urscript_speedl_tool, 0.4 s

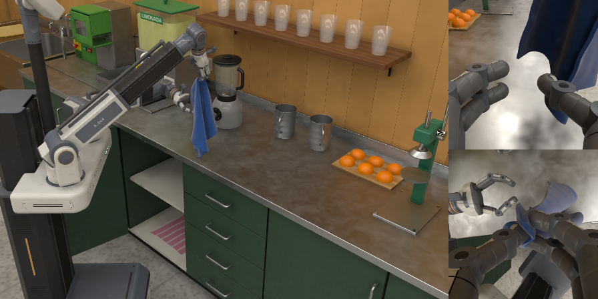R -93 759 2013, 5 89 46, 58 35 -73, 0, tips 0 -3 145, 12 12 147, -12 10 146. L -119 986 2149, 71 21 -68, -69 2 -72, 26, tips 0 22 145, 12 -21 147, -12 -21 147. Camera 2073, 0 49 87, 100 -1 0

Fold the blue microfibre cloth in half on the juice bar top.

speedl(in_tool([0.000, 0.000, 0.000, 0.00, 0.00, 0.00]), a=5) # right
rq_move(255) # right
set_thumb([0.000, 0.000, 0.000]) # right
set_index([0.000, 0.000, 0.000]) # right
set_middle([0.000, 0.000, 0.000]) # right
speedl(in_tool([0.000, 0.000, 0.000, 0.00, 0.00, 0.00]), a=5) # left
rq_move(203) # left
set_thumb([0.000, 0.000, 0.000]) # left
set_index([0.000, 0.000, 0.000]) # left
set_middle([0.000, 0.000, 0.000]) # left
